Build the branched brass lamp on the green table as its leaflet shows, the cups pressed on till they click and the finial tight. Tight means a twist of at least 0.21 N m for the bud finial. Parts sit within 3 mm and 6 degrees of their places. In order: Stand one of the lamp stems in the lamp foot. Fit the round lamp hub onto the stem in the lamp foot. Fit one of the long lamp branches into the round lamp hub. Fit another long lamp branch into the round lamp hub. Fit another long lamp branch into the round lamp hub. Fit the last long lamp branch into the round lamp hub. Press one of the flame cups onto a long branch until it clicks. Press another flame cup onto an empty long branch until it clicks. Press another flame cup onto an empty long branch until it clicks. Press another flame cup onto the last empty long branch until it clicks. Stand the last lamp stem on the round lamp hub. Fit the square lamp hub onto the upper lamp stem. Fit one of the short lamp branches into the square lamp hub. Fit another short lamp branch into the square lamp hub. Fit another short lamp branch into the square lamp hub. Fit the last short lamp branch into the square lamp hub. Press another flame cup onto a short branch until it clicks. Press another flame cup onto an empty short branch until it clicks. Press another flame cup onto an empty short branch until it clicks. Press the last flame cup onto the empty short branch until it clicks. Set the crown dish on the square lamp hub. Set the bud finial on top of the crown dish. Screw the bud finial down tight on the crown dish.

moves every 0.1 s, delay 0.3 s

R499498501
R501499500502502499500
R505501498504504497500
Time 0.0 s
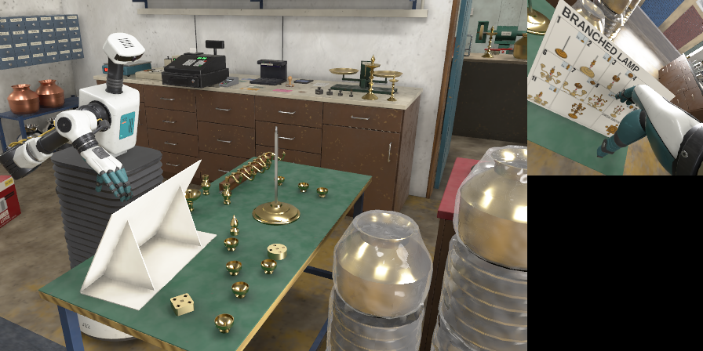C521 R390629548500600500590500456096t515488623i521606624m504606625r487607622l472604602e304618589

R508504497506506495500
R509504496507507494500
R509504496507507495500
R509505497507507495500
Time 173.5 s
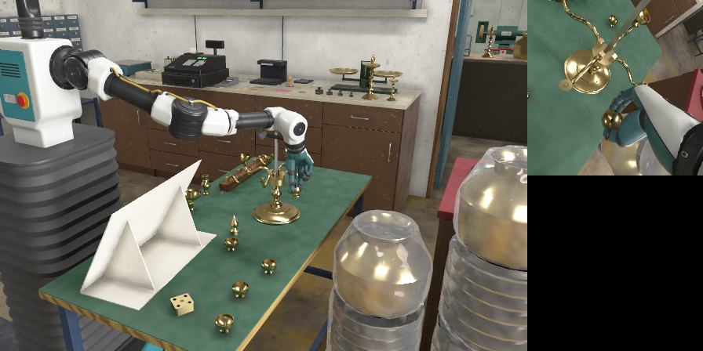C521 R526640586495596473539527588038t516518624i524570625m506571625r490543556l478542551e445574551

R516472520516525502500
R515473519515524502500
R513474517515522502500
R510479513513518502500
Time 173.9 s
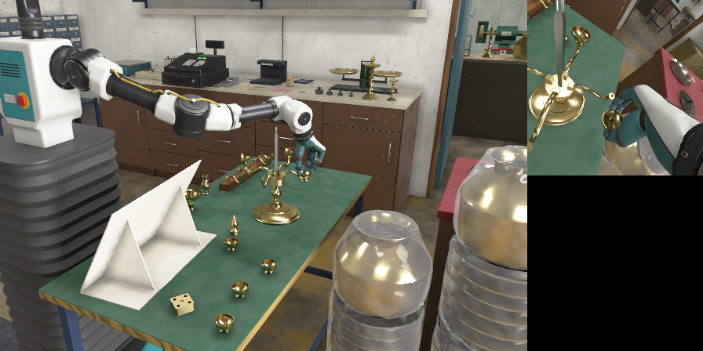C521 R534629596488599498570510571038t516518624i524570625m506571625r490543556l478542551e447573555

R506486508509512501500
R501493505505507501500
R498497502502503500500
R496498501
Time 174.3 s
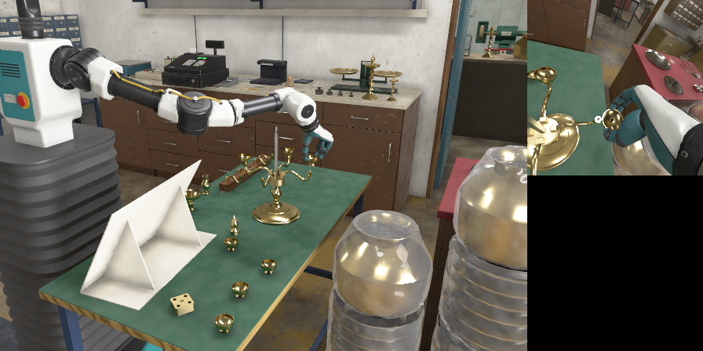C521 R540621602487597519585502553038t516518624i524570625m506571625r490543556l478542551e447572558

hold
hold
Rt503520496
hold
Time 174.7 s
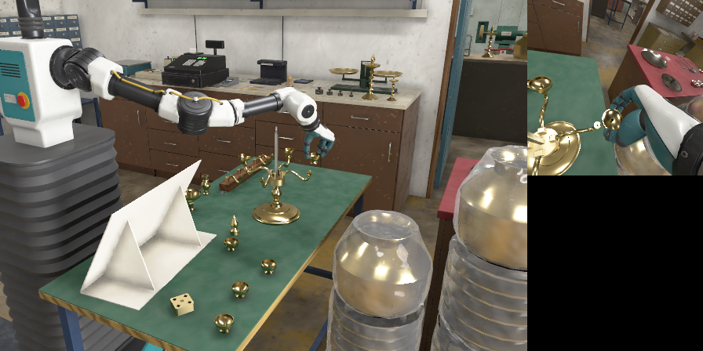C521 R541620604487597522587500549038t516518624i524570625m506571625r490543556l478542551e448572559

hold
R494499499
hold
R495498500
Rt500521495
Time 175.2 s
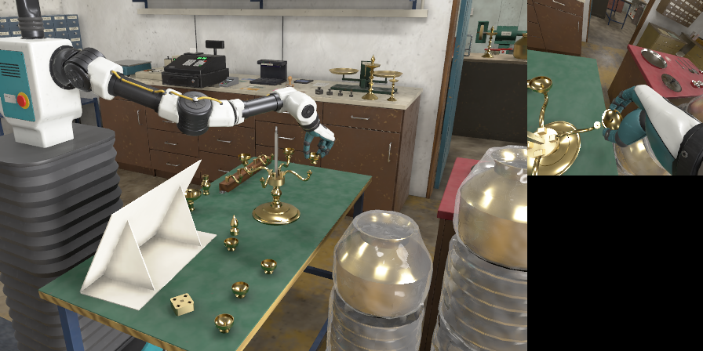C521 R541620603487597522587500549038t517518624i524570625m506571625r490543556l478542551e448572559

R494499501
R490501505500501501500
R486504509
R488510509500500502500
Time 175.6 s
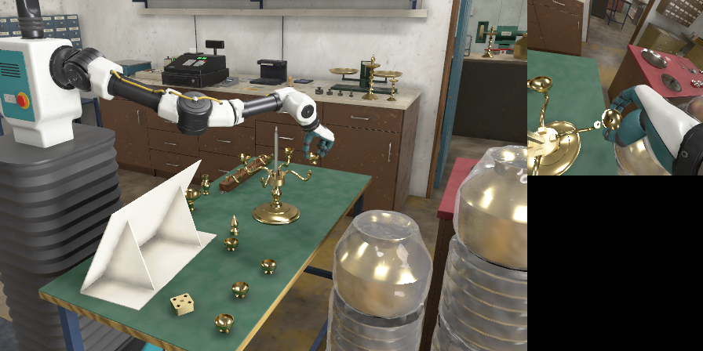C521 R541620604487597522587500549037t517518624i524570625m506571625r490543556l478542551e447572558

R493514506
R496512505
R497508502
R498504501
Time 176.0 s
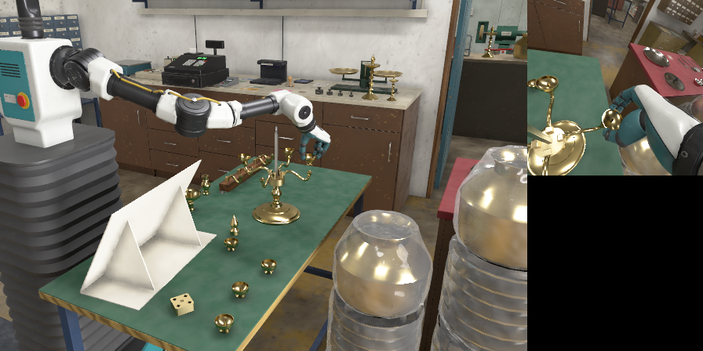C521 R538623606485596523587502549037t516518624i524570625m506571625r490543556l478542551e447573557

R497503501
R496503500
R495503499
hold
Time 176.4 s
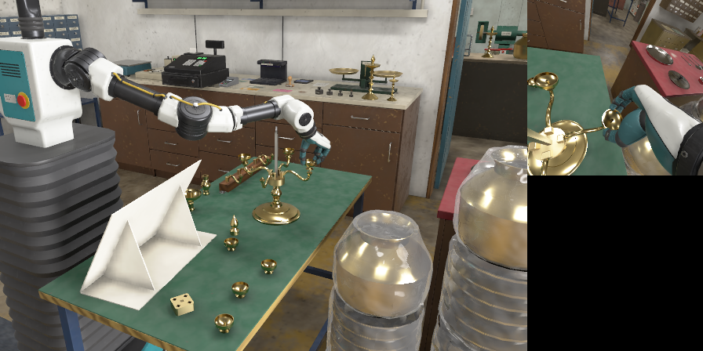C521 R539627607484596523587502549037t516518624i524570625m506571625r490543556l478542551e446576561

hold
Rt500520496
hold
hold
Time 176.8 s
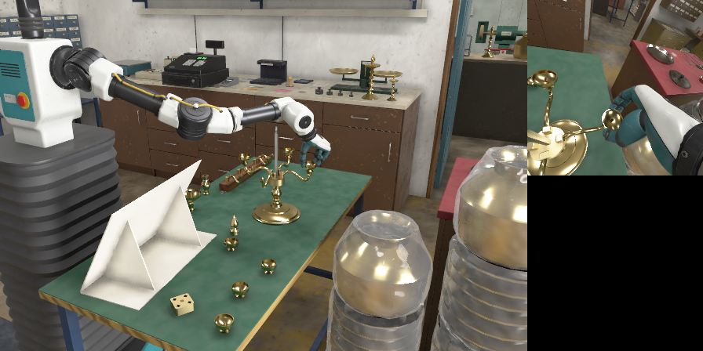C521 R539629607485596523587502549037t516518624i524570625m506571625r490543556l478542551e446577562

hold
hold
R495498499499502500500
R494498498499503500500
R494498497499504500500
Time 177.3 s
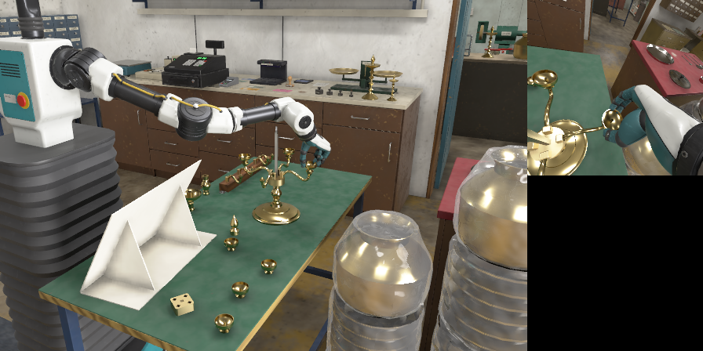C521 R539629607485596523587502549038t516518624i524570625m506571625r490543556l478542551e446577562

R495498496
R495499497500503499500
R495500498500503499500
R495502499
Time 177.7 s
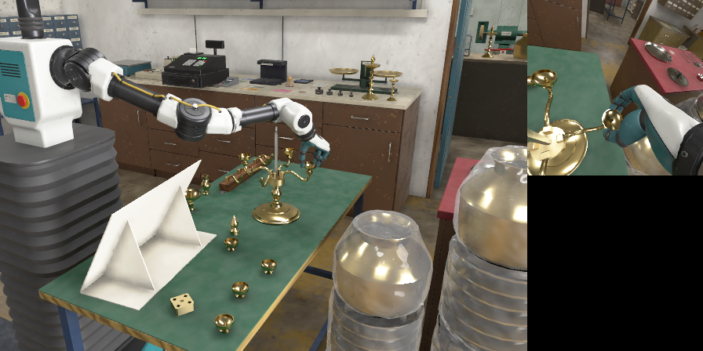C521 R538629607485596523589503546038t516518624i524570625m506571625r490543556l478542551e446577559

R496504499
R496503500
hold
hold
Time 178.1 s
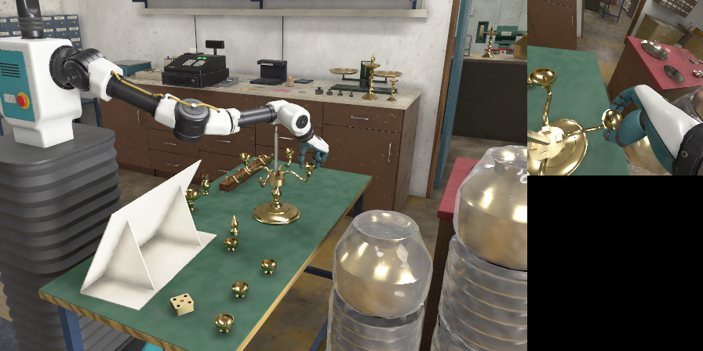C521 R538630605486596523590502543038t516518624i524570625m506571625r490543556l478542551e445577556

R496502501
R496503501
hold
R495502501
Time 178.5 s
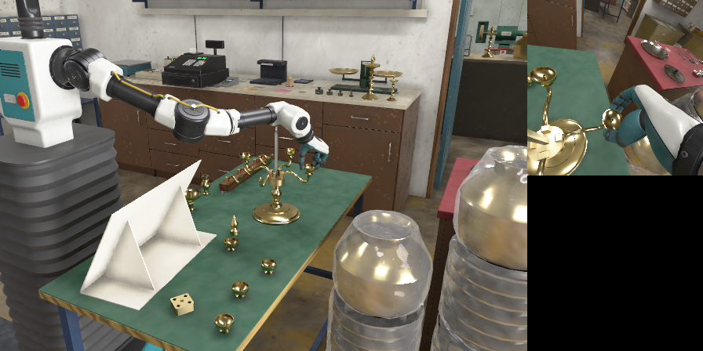C521 R538631605486596523590502543038t516518624i524570625m506571625r490543556l478542551e445577557

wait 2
Rt501515497i499492498m500492498
Rt500505499i500497499m500497499
Rt500499500i500501500m500501500
Rt500497500i500503500m500503500
Rt500495500i500505500m500505500
Rt500487500i499517500m500515500r500498504l501498504
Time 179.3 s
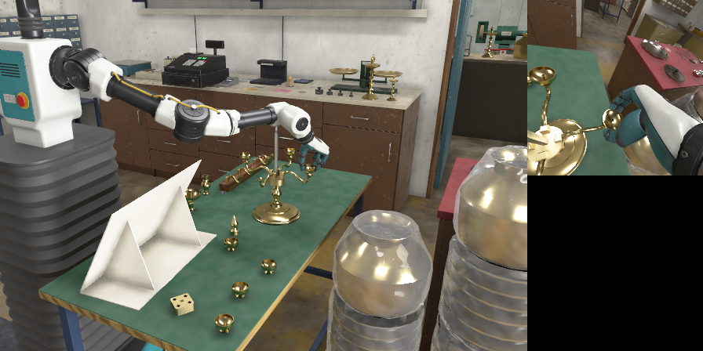C521 R538631605487596523590502543039t515518624i524570625m506572625r490543556l478542551e445578558

Rt500489500i500514500m500512500r500499504l500499503
Rt500495500r500498507l501498506
Ri500502500l500499503
Rr500500504l500500502
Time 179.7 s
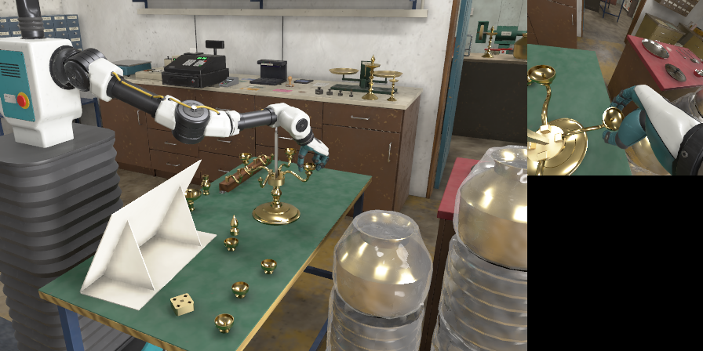C521 R538632606486596523590503543051t515512624i524577626m506578625r490543556l478542551e445578558

Rr500500502l500500502
Rr500500502
R496498500
Rr500500502l500500501
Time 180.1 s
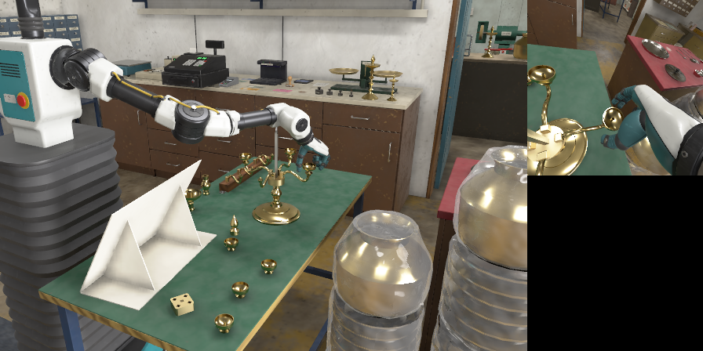C521 R538632606486596523590503543065t515507624i524587626m507586625r490541563l478540556e445578558

Rl500500501
R496497500t500498500i500502500m500502500
R498489498
R499479496r500499500l501499501
R499468495
R499460495
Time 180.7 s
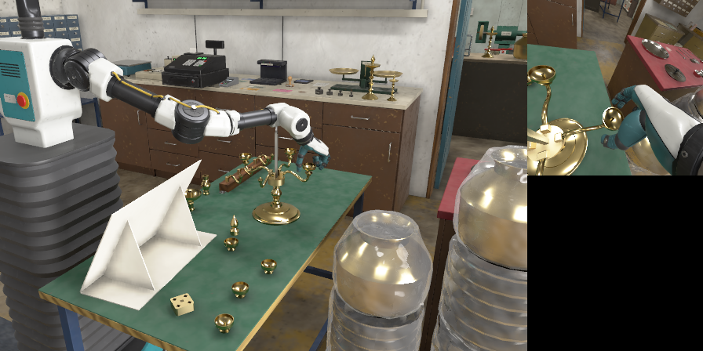C521 R538632605486596523590503543066t515506624i524588626m507587625r490541566l478540559e445578557

R498451496499501500500
R496445498
R495442500
R495443501
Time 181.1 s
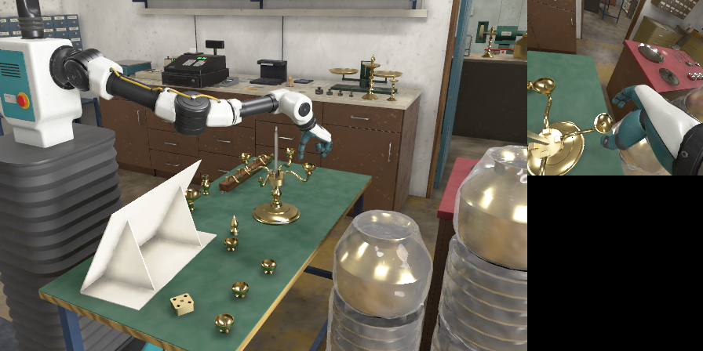C521 R539618604486596523590502543068t515505624i524589626m507588625r490540566l479539560e447571553

R495443501
R495445502
R495449502
R495454503
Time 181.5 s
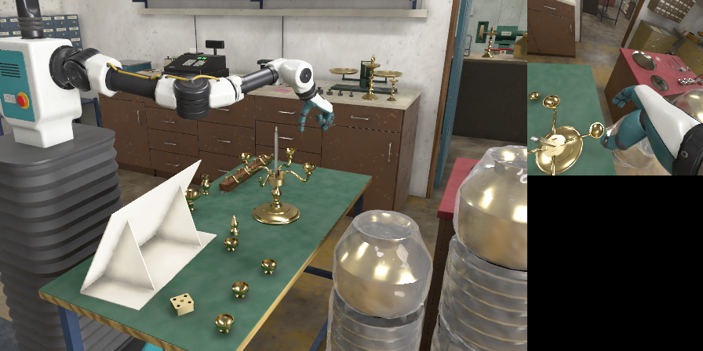C521 R539591603487597522591503542068t515505624i524589626m507588625r490540566l479539560e449558551

R495459503
R495463503
R495472502
R495481502
